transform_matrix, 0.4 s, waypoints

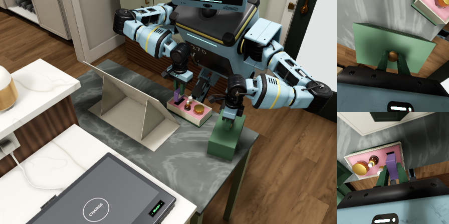R 373 32 103, 0 0 -100, 2 -100 0, 23. L 407 323 100, 0 0 -100, -95 -30 0, 25. Base. Camera 1226 692 1022, -54 -46 -70, -65 76 0
right matrix: 1.000 0.019 0.003 0.373 0.019 -1.000 -0.001 0.032 0.003 0.001 -1.000 0.103; gripper: 0.023
left matrix: 0.303 -0.953 0.000 0.407 -0.953 -0.303 -0.003 0.323 0.003 0.001 -1.000 0.100; gripper: 0.025
base: 0.000 0.000 0.000

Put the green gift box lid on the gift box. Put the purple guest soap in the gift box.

right matrix: 1.000 0.019 0.003 0.373 0.019 -1.000 0.001 0.035 0.003 -0.001 -1.000 0.096; gripper: 0.010
left matrix: 0.303 -0.953 0.001 0.407 -0.953 -0.303 -0.002 0.323 0.002 0.000 -1.000 0.100; gripper: 0.010
